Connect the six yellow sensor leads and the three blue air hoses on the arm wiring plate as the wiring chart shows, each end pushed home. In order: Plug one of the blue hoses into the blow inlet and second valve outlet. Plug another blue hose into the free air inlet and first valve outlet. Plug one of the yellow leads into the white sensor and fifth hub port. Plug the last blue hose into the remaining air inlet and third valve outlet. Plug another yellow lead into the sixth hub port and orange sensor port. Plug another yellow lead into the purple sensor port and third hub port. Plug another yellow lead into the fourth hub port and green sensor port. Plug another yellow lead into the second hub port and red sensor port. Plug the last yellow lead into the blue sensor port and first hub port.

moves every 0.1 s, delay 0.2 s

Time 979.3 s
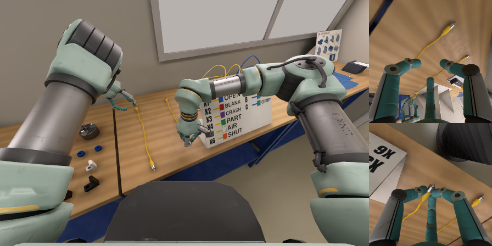C546 R506609329500600500408500461007t500484646i506507642m494507642e574535321 L430598379537591518474491596045t500531646i527485647m474484647e454521319 E500546

hold
hold
R498494501501499501500
R494488505502497502500
R488478511504495505500
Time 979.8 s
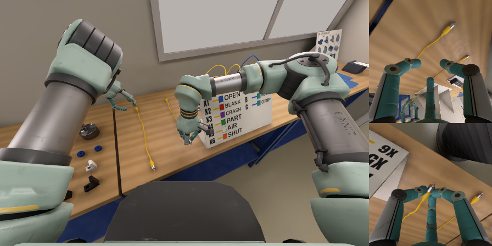C546 R506609330500600500408500461007t500484646i506507642m494507642e574534321 L430598379537591518474491596045t500531646i527485647m474484647e454521319 E500546

R482468517506493507500
R477457523508492509500
R472449527510490511500
R470444530511489512500
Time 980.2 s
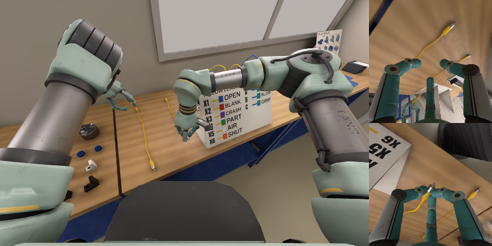C546 R502602334495600504410497456007t500484646i506507642m494507642e573530320 L430598379537591518474491596045t500531646i527485647m474484647e454521319 E500546

R468442531512488512500
R468442532512488511500
R468442532513488511500
R468442532514488511500
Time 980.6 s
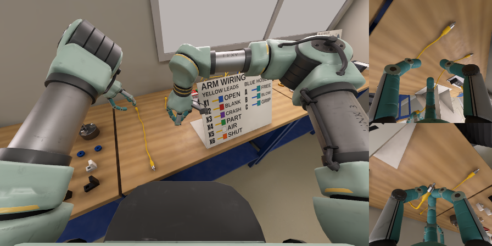C546 R492586343482597514416492446007t500484646i506507642m494507642e571524319 L430598379537591518474491596045t500531646i527485647m474484647e454521319 E500546

R468441532514489511500
R468442531514489511500
R469441532515489510500
R469442531515489510500
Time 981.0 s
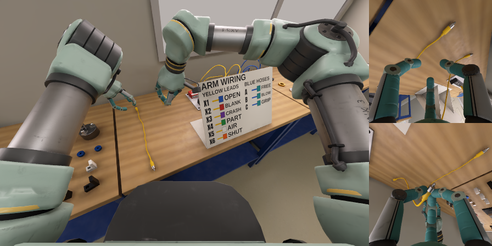C546 R480566355467591525426492433007t500485646i506507642m494507642e566519317 L430598379537591518474491596045t500531646i527485647m474484647e454521319 E500546

R470443531515490509500 L501499499
R472448528514491509500 L501500499
R476455524513493507500 L501501499500499499500
R482466518510495506500 L501501499
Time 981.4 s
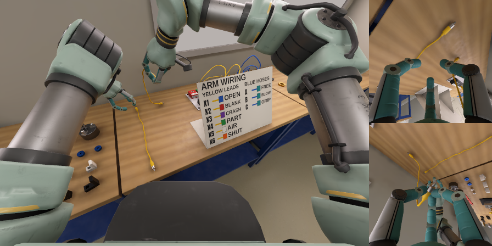C546 R471550364457584533434495425007t500485646i506507642m494507642e559515316 L430598379537591518474491596045t500531646i527485647m474484647e454521319 E500546

R488475512508496504500 L501501500
R494485506
hold
hold
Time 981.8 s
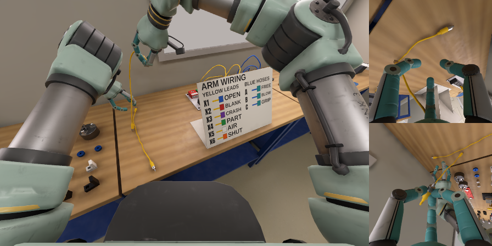C546 R465540371450578538439499421007t500485646i506507642m495507642e554513316 L430599379538591518473491596045t500531646i527485647m474484647e454522319 E500546

hold
hold
hold
hold
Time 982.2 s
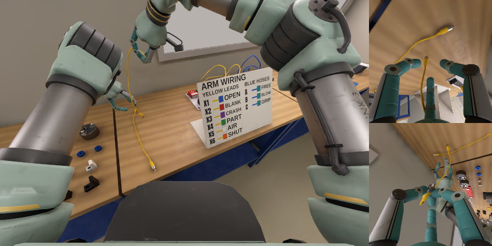C546 R464539371449577539439500420007t500485646i506507642m495507642e554513316 L430599379538591518473491596045t500531646i527485647m474485647e454522319 E500546

hold
hold
hold
hold
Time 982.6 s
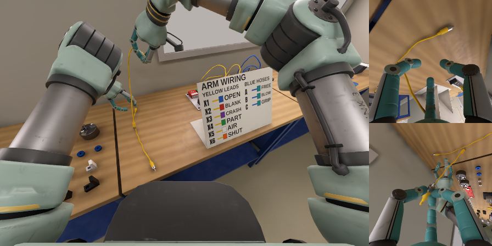C546 R465539371449577539439500420007t500485646i506507642m495507642e554513316 L430599379538591518473491596045t500531646i527485647m474484647e454522319 E500546

hold
hold
R501496499
R501493499
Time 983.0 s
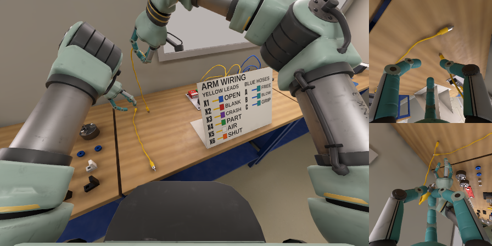C546 R465539371449577539439500420007t500485646i506507642m495507642e554513316 L430599379538591518473491596045t500531646i527485647m474484647e454522319 E500546

R501488498
R501484498
R501481498
R501481498
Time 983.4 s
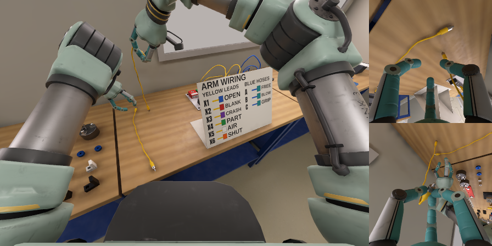C546 R465537371449577539439500421007t500485646i506507642m495507642e553512315 L430599379538591518473491596045t500531646i527485647m474484647e454522319 E500546

hold
R501493498
R501502499
R502507499
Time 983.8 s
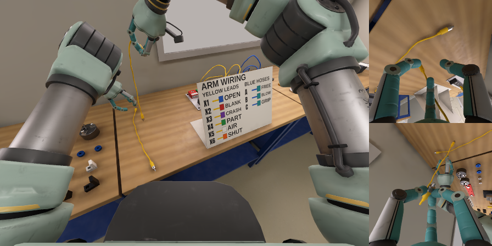C546 R465532371449577539439500420007t500485646i506507642m495507642e552510314 L430599379538591519473491596045t500531646i527485647m474484647e454522319 E500546

R502512499
R502514498
R501514498
R501513498
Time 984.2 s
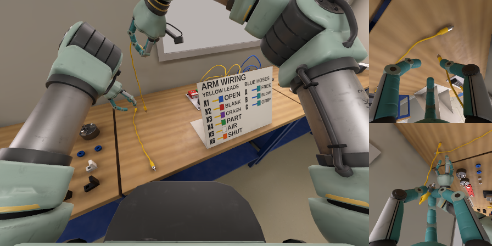C546 R465535371449577539439500420007t500485646i506507642m495507642e553512315 L430599379538591518473491596045t500531646i527485647m474484647e454522319 E500546

R501510499
R502507499
hold
R501501498
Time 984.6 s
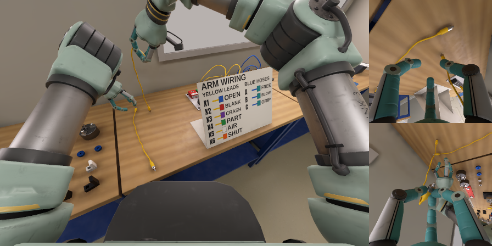C546 R465539371449577539439500420007t500485646i506507642m495507642e554514316 L430599379538591518473491596045t500531646i527485647m474484647e454522319 E500546

hold
R501499498
hold
hold
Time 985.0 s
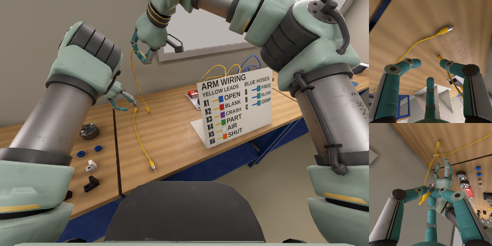C546 R465540371449577539439500421007t500485646i506507642m495507642e554514316 L430599379538591518473491596045t500531646i527485647m474484647e454522319 E500546

hold
hold
L502499499
L505502501500499499500
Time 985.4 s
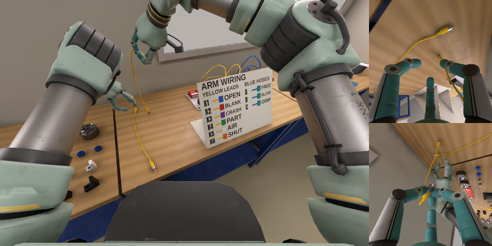C546 R465540371449577539439500420007t500485646i506507642m495507642e554514316 L430599379538591518473491596045t500531646i527485647m474484647e454522319 E500546

L509507504499498498500
L516515510499496497500
L523522515499494495500
L528528519499493494500e507535508
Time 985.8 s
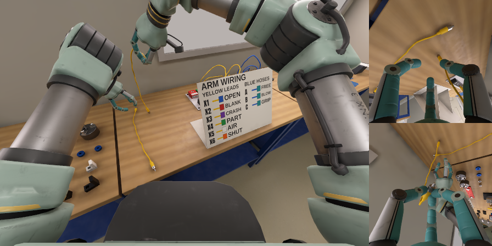C546 R465540371449577539439500420007t500485646i506507642m495507642e554514316 L432601380539590519472493596045t500531646i527485647m474484647e454524320 E500546

L531530520499492493500e506540510
L530531519499493494500
L527529516500494495500
L521525512
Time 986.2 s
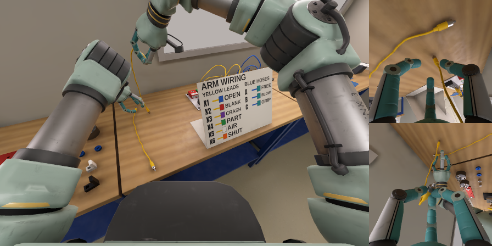C546 R465540371449577539439500421007t500485646i506507642m495507642e554514316 L440609386543588520465496594045t500531646i527485647m474484647e457534322 E500546

L515520508t500496500i496502500m503502500
L509513504t500488500i489506500m510506500
L505508501t500495500i497502500m503502500
L503502500500500500500t500491497i488507495m512507495
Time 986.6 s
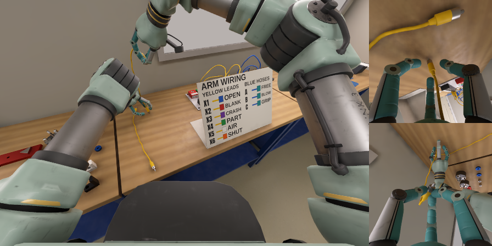C546 R465540371449577539439500420007t500485646i506507642m495507642e554514316 L446617390545587522461497592041t500528647i525486647m475485647e458541323 E500546

Lt500497500i496502500m503502500
Lt500492497i490506496m509506496
L500499498t500483492i479512487m520512488
Lt500499500i498501500m502501500
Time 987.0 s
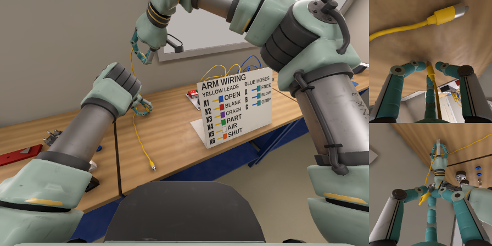C546 R465540371449577539439500420007t500485646i506507642m495507642e554514316 L447618391545587522461497592021t500519645i516491645m484491645e458542323 E500546

Lt500493498i491505496m509505496
Lt500486493i483509489m517510489
Lt500483491i480511486m520512486
Lt500483490i480511485m520512485
